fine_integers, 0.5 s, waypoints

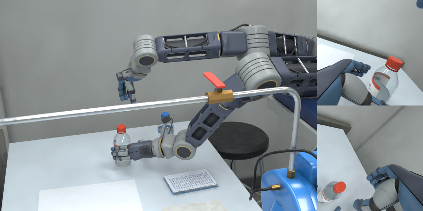R 864 -80 230, 0 -1 -100, 30 -95 0, 48, tips 12 9 105, 18 69 105, 4 70 105, -11 69 102. L 880 -51 78, 32 -89 -33, -94 -34 -1, 81, tips 13 11 103, 18 -89 104, 4 -90 105, -11 -90 102. Camera 1086 1294 787, -21 -90 -38, -97 24 -2
86356,-8049,23010,31008,4715,-29,4786,1234,896,10464,1792,6920,10494,388,6964,10472,-1089,6912,10228,87993,-5090,7848,17467,-12334,12416,8060,1301,1094,10284,1810,-8912,10424,389,-8983,10526,-1068,-9010,10186

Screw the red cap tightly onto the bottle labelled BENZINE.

86287,-8067,23020,31003,4715,-36,4823,1220,835,10434,1796,6911,10493,393,7048,10471,-1086,6932,10229,85977,306,9867,17458,-12328,12400,8060,1309,1074,10313,1808,-8879,10402,396,-9033,10516,-1074,-9009,10189
